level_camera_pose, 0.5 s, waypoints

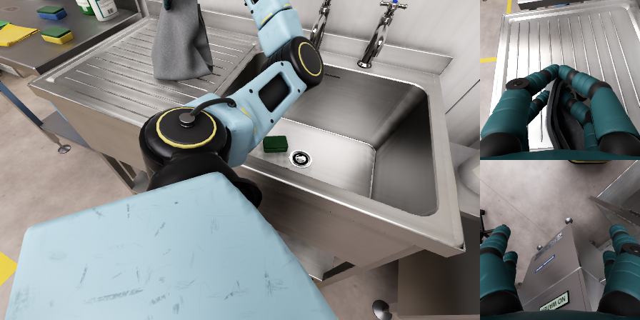R 426 268 -177, 0 100 0, -34 0 94, 112, tips 19 -66 131, 19 66 131, -19 66 131, -19 -66 131. L -179 185 650, -67 67 32, 50 9 86, 0, tips 18 4 132, 19 -6 133, -19 -18 132, -19 4 132. Camera 1302, 0 80 59, 100 0 0
R607567206500600500466500594112t500500500i500500500m500500500r500500500 L455546413433567532550509586000t500500500i500500500m500500500r500500500

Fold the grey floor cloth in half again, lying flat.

L455546412433567532550508586000t500484491i500526485m500522490r500479487
